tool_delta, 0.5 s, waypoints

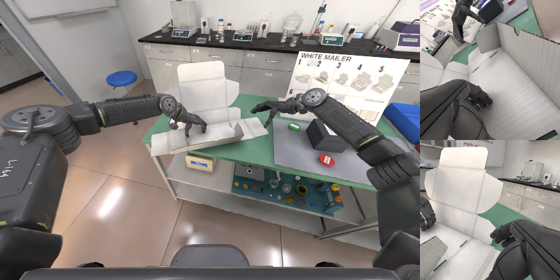R 216 394 482, -58 80 -16, -38 -10 92, 81, tips 13 -10 103, 18 89 104, 4 90 105, -11 90 102, -23 87 86. L -65 457 451, 1 100 1, -93 1 -38, 63, tips 12 -1 105, 17 -75 106, 3 -78 105, -10 -80 102, -23 -79 90. Base. Head 0 48. Camera 1272, 0 74 67, 100 0 0

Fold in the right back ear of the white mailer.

R474548494470508529499t500500500i500500501m500500500r500500500l500500500 L501502513499500500501t500500500i500498500m500500500r500500500l499499499 B500500500 E499500
